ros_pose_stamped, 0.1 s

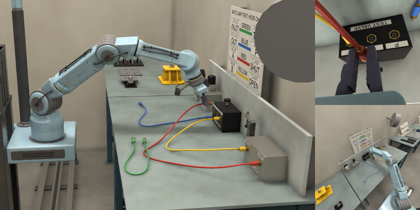R 738 -200 977, 42 -1 -91, 0 100 -1, 13. Base. Camera 248 -1956 1519, 15 94 -30, 99 -16 2
pose: {position: {x: 0.7375, y: -0.1998, z: 0.9769}, orientation: {x: -0.002, y: 0.977, z: -0.005, w: 0.213}}
gripper: {position: 0.0134}
base: {forward: 0.0000, left: 0.0000, turn_left: 0.000}

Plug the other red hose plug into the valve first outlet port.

pose: {position: {x: 0.7417, y: -0.1944, z: 0.9420}, orientation: {x: -0.002, y: 0.979, z: -0.003, w: 0.204}}
gripper: {position: 0.0000}
base: {forward: 0.0000, left: -0.0002, turn_left: 0.000}
